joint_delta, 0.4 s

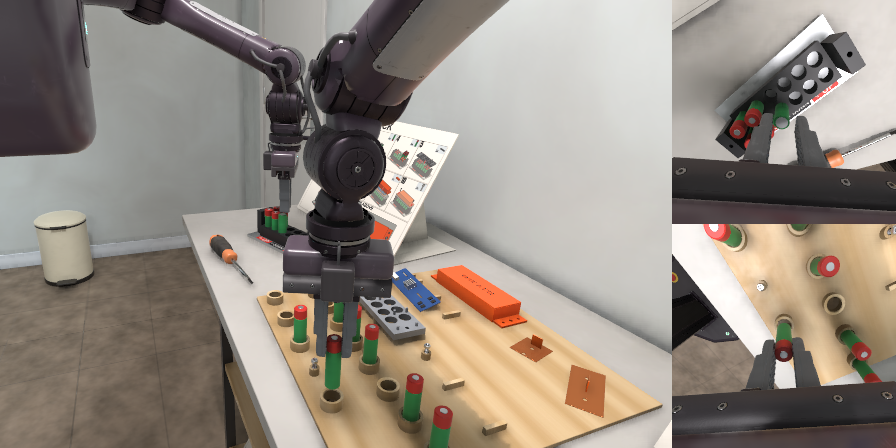R joints 97 41 -123 124 -63 -11 110, 343 -156 92, 0 0 -100, 85 -52 0, 17. L joints 95 53 -118 88 -65 4 -84, 500 329 96, 0 -1 -100, -49 -87 1, 23. Torso joints 839. Base. Camera 118 -520 389, 49 81 -34, 86 -50 5

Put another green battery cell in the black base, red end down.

R582605560549517622459483 L511591574551534663481507 B500500500
